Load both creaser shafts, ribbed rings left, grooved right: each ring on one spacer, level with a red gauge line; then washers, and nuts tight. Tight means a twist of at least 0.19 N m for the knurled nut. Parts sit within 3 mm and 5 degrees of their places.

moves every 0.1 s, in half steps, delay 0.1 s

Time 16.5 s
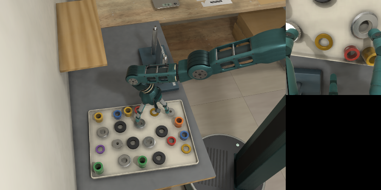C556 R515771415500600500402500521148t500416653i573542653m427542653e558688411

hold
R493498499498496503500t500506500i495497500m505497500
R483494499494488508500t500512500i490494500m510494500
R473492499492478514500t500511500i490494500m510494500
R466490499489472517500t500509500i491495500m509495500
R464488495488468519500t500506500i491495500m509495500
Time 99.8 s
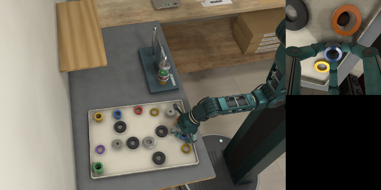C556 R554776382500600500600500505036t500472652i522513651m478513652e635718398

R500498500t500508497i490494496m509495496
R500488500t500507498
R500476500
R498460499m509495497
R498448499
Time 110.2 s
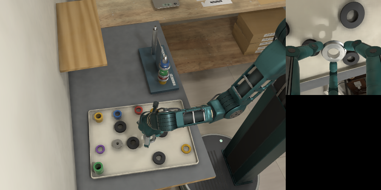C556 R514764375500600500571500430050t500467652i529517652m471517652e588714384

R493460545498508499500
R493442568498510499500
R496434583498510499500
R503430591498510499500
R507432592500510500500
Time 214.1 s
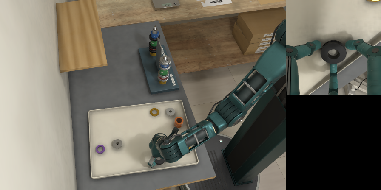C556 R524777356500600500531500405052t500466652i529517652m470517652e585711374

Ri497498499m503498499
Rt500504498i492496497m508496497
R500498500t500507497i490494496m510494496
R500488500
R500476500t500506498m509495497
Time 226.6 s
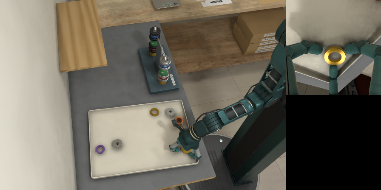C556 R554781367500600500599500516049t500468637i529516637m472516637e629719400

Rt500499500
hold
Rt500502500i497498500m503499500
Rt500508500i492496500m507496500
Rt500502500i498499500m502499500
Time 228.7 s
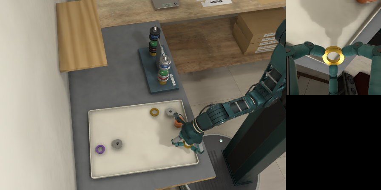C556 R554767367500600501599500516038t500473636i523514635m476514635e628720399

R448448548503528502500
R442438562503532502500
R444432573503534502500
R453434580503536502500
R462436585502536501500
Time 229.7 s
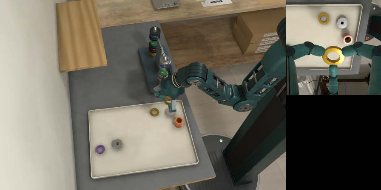C556 R533734407497600503590504456038t500473636i523513635m476514635e600718396

R497448602500538500500
R500452604500538500500
R505458608498538499500
R506466610498538499500
R503480611498536499500
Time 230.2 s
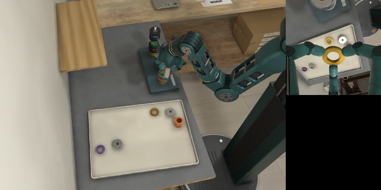C556 R533722432498600502571503430038t500473636i523513635m476514635e588714405

R499498606498532499500
R496524583500524497500
R497544556501516498500
R499552524
R502550504
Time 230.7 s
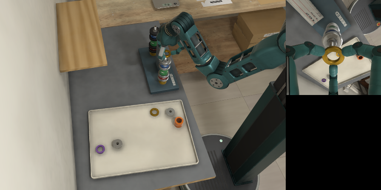C556 R533725457500600500551500414038t500473636i523513635m476514635e584710415

R501532496
R500512497
R498502499500500500500
hold
hold
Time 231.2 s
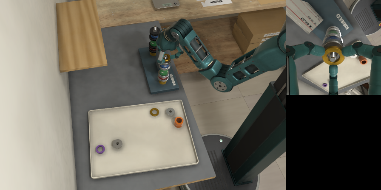C556 R533732458500600500550500413038t500473636i523513635m476514635e587712414

R500502500
R502506501
R502510501
R500512500
R500510500
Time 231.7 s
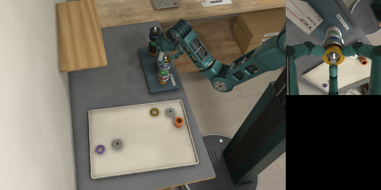C556 R533733458500600500550500413038t500473636i523513635m476514635e588712413

Rt500505497i493496497
hold
R500500500
hold
hold
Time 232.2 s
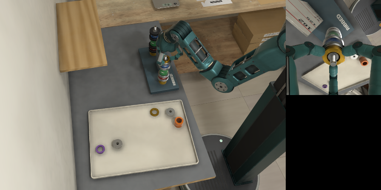C556 R533734458500600500550500413037t500473635i523514635m476514635e588713413

R500498500t500502499i496498499m504498499
R500492500t500500501i499500500m501500500
R500468500t500499500i501500500m499500500
R498446499t500498499i501501499m499501499
R496444495500498500500t500498499i502501499m498501499
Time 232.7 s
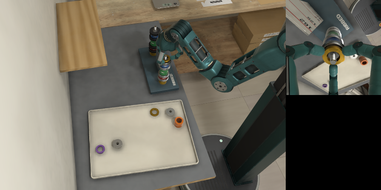C556 R533730458500600500550500413040t500472636i525514636m475514636e586711415

R493460487500494500500t500496501i504502501m497502502
R482496468500486500500t500495505i505503505m495503505
R470534447501478498500
R466562433501472498500t500497503
R466574426500470500500t500499501
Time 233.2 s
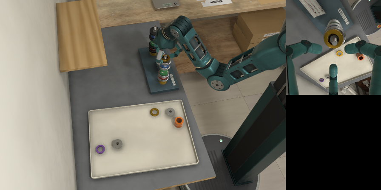C556 R528728450500600501560501420052t500466640i530517640m470517640e585712410

R472578422500472500500
R478578424500472500500
R483580424499472502500
R488580425499472502500
R494582427499474502500
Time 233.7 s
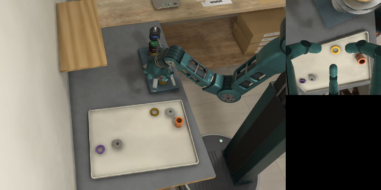C556 R521750429501600501579500439053t500465640i530517640m470517640e595717400

R498580430499476502500
R501566443499480502500
R503548460499486502500
R503526480
R502508494499498502500
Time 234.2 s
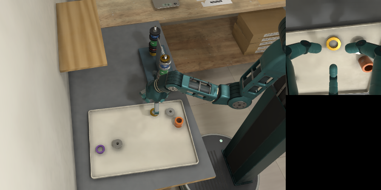C556 R521767414500600501589500454053t500465640i530517640m470517640e602719397

R500502500
hold
R499502502t500502498i499499498m501499498
R499518502t500503498i498499499m503499499
R499538502t500501498i499500498m501499498
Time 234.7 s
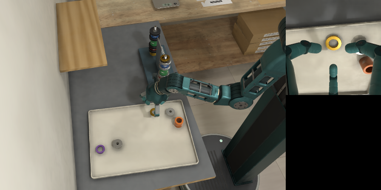C556 R521768414500600500589501455051t500466639i529517639m471517639e602719397

R500548503t500501499i498499499m502499499
R502550501t500504499i495497498m505497498
R500546500t500499500i500500499m499500499
R501540498i502501500m498501500
R501522498
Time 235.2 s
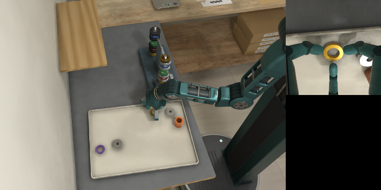C556 R521780414500600500589500455045t500468638i526515637m474515637e602719397

Rt500499500
R501506498m498501501
Ri502501501
Rt500503499i497498500m503499500
Rt500508499i495497500m505497500
Rt500511500
Rt500506500i499500500m502499500
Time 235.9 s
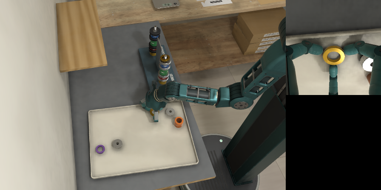C556 R521782414499600501589501455040t500472637i525514636m475514636e602719397

Rt500501499i497498499m502499499
Rt500502497i493496496m506496496
R503504500t500505496i490494495m510495495
R502498501
R502490501
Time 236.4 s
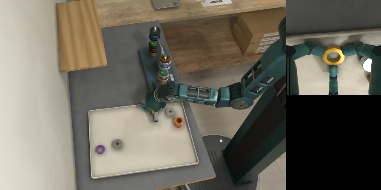C556 R521782414499600501589501455038t500473636i524514636m476514636e602719397

R500476500i492496496
R501464498i492496496
R501452498
R500446500
R497452500
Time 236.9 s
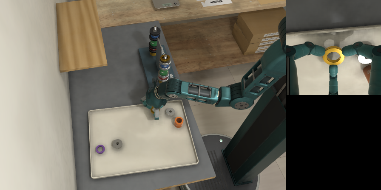C556 R521773414499600501589501455038t500473636i524514636m476514636e602719397

R499466502
R500482500
hold
hold
hold
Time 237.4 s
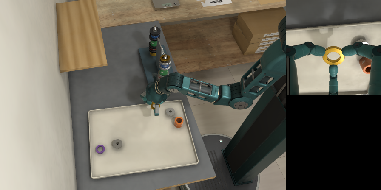C556 R521767414500600501589501455038t500473636i524514636m476514636e602719397

R489480517500506500500
R479458537501512498500
R469438557501518498500
R466428567501524498500
R466422577501528498500
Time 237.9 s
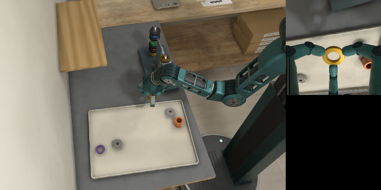C556 R515755425500600501583500444038t500473636i524514636m476514636e592716400

R470424581500528500500
R478428584500530500500
R484430586500532500500
R490436591500534500500
R494444596500534500500
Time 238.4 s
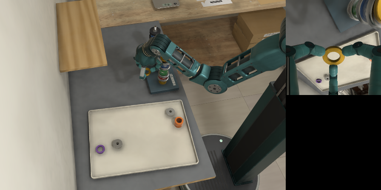C556 R510736448501600500563500422038t500473636i524514636m476514636e576707412

R498448600500536500500
R503454604500536500500
R509462606500536500500
R516468606500536500500i491496496m509496496
R522474608502536501500i491496496m509496496
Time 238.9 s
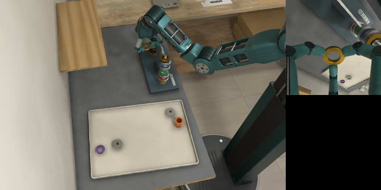C556 R511726473501600499537499407038t500473636i524514636m476514636e568697424

R530482609502536501500i491496496m509496496
R536492604502534501500i491496496m509496496
R541500600503532500500i491497496m509496496
R538514582503526500500i491497496m509496496
R528524562503518500500i491497496m509496496
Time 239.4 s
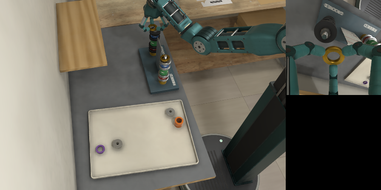C556 R521724503500600499504499400038t500473636i524514636m476514636e568685442

R516536532502510501500i491497496m509496496
R505542509i491497496m509496496
R500530497i491497496m509496496
Ri491497496m509496496
Ri491497496m509496496
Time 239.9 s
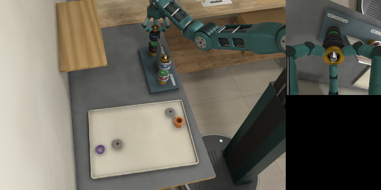C556 R522732507500600500500500400038t500473636i524514636m476514636e569685443

Ri491497496m509496496
Ri491497496m509496496
R500504500i491497496m509496496
R498508499i491497496m509496496
R498510499i491497496m509496496
R500512500i491497496m509496496
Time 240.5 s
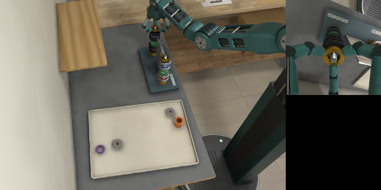C556 R522733507500600500500500400038t500473636i524514636m476514636e569685443

Ri491497496m509496496
R500506500i491497496m509496496
Ri491497496m509496496
Ri491497496m509496496
Ri491497496m509496496
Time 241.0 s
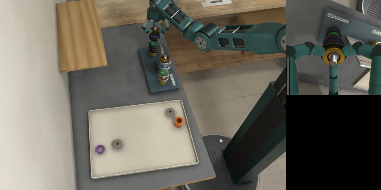C556 R522734507500600500500500400038t500473636i524514636m476514636e569685443

Ri491497496m509496496
Rt500504498i493498497m507497497
R500498500t500501499i497499499m502499499
R500492500t500499500i501500500m499500500
R500470500t500499500
R497448500t500498500i502501500m499501500
R498444493500498500500t500498500i502501500m498501500
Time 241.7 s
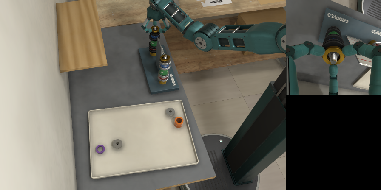C556 R522730507499600500500500400041t500472636i525514636m475515636e569684444

R499454482500494500500t500495503i505503504m495503504
R498474453500486500500t500495504
R497494422498478499500t500496503
R502510403498472499500
R508514395498470499500t500499501
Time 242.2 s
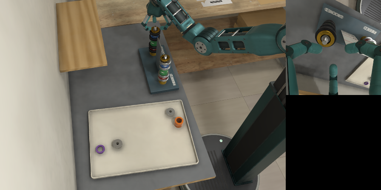C556 R522722498499600500510500400051t500466640i529517640m470517640e569689439

R516514394497468500500
R524512397497468500500
R533510399498468499500
R538506405500470497500
R534502423501476498500
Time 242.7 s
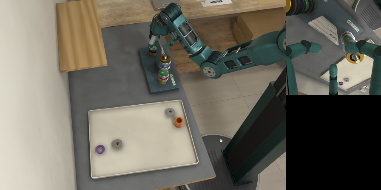C556 R528725468499600500540501408052t500465641i530517640m470517640e581707420

R526502447500482500500
R516502472498490499500
hold
hold
R499500502
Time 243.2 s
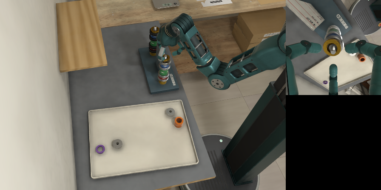C556 R533726458500600501550501413052t500465641i530517640m470517640e585710415

R498502499
R498510499
R499522502
R500532503
R500536503
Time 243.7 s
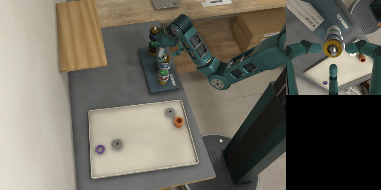C556 R532729458500600501550500413052t500465641i530517640m470517640e586711415

R500528500
R501518498
R501508496
R502502491
R504500488
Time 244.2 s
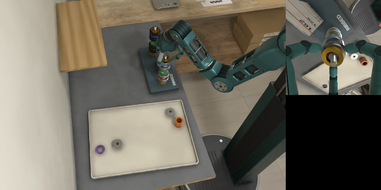C556 R533734458500600500550500413052t500465641i530517640m470517640e588713413

R504500488
hold
R502500494
Rt500502499
hold
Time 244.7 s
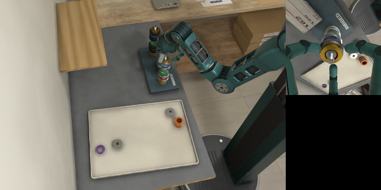C556 R533734456500600501550501413054t500463641i530517640m470517640e589713412

R501502498t500503499
R500500503
R498492506t500503499
R497472508
R498452506t500501500
